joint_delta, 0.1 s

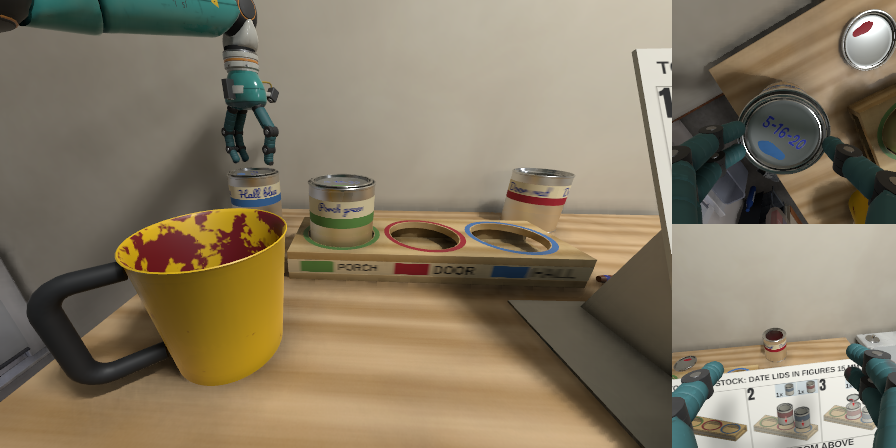R joints 41 57 15 130 61 -82 113, 498 -276 362, 88 33 -34, 35 -94 1, 112, tips 0 -65 145, 12 64 146, -12 64 147. L joints 81 64 -53 55 -96 100 -88, 568 437 154, 0 -1 -100, -10 -100 1, 70, tips 0 44 146, 12 -43 146, -12 -43 147. Torso joints 481. Base. Head 28 22. Camera 190 44 214, 82 44 -37, 47 -88 0

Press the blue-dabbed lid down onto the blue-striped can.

R500500500500500500500501t500500500i500500500m500500500 L500500500500500500500491t500495500i500504500m500504500 B500500500
